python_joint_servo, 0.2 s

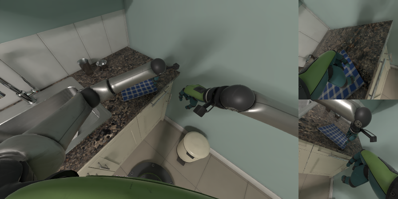R joints 65 57 -68 137 51 -65 43, 432 -108 125, 12 8 -99, 79 59 14, 18, tips 15 23 125, 15 70 126, 6 43 75, -10 40 66, -21 39 59. L joints 62 17 -65 88 24 -96 76, 628 62 48, 0 1 -100, -93 -37 -1, 18, tips 15 -24 124, 16 -70 125, 6 -43 74, -10 -40 66, -22 -39 60. Camera 123 12 533, 59 9 -80, 15 -99 0
right.servo_j([1.132, 1.003, -1.192, 2.388, 0.894, -1.133, 0.758])
right.gripper.move(0.018)
right.move_thumb(0.015, 0.023, 0.125)
right.move_index(0.015, 0.070, 0.126)
right.move_middle(0.006, 0.043, 0.075)
right.move_ring(-0.010, 0.040, 0.066)
right.move_little(-0.021, 0.039, 0.059)
left.servo_j([1.076, 0.297, -1.133, 1.529, 0.421, -1.683, 1.323])
left.gripper.move(0.018)
left.move_thumb(0.015, -0.024, 0.124)
left.move_index(0.016, -0.070, 0.125)
left.move_middle(0.006, -0.043, 0.074)
left.move_ring(-0.010, -0.040, 0.066)
left.move_little(-0.022, -0.039, 0.060)

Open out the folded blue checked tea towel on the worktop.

right.move_index(0.015, 0.069, 0.126)
right.move_middle(0.006, 0.044, 0.075)
right.move_little(-0.021, 0.039, 0.060)
left.servo_j([1.057, 0.310, -1.136, 1.550, 0.412, -1.679, 1.332])
left.gripper.move(0.017)
left.move_thumb(0.015, -0.025, 0.124)
left.move_index(0.015, -0.070, 0.125)
left.move_little(-0.021, -0.039, 0.059)
